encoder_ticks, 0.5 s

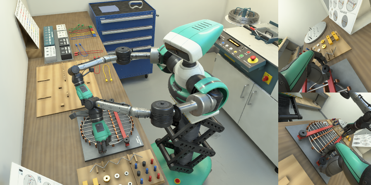R joints 98 28 -85 49 124 -90 -88, 600 -146 61, 1 1 -100, -32 95 1, 30, tips 16 25 124, 24 70 125, 6 70 125, -10 40 65, -21 39 59. L joints 109 15 -106 61 79 -110 135, 610 173 62, 1 -1 -100, 8 -100 1, 30, tips 15 -25 124, 23 -71 125, 6 -71 124, -10 -40 65, -21 -39 59. Torso joints 214. Base. Camera 688 890 965, -28 -73 -63, -94 35 1
3161,2363,1079,2600,3455,1020,1052,30,16,25,124,24,70,125,6,70,125,-10,40,65,-21,39,59,3286,2222,847,2737,2947,795,3583,30,15,-25,124,23,-71,125,6,-71,124,-10,-40,65,-21,-39,59,214,0,0,2048

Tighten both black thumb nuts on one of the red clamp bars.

3164,2352,1077,2586,3452,1005,1038,27,15,24,124,24,66,126,6,65,126,-10,40,66,-21,39,59,3289,2217,839,2727,2959,792,3592,6,17,-50,116,22,-59,122,6,-60,121,-10,-40,61,-20,-39,56,214,0,0,2048
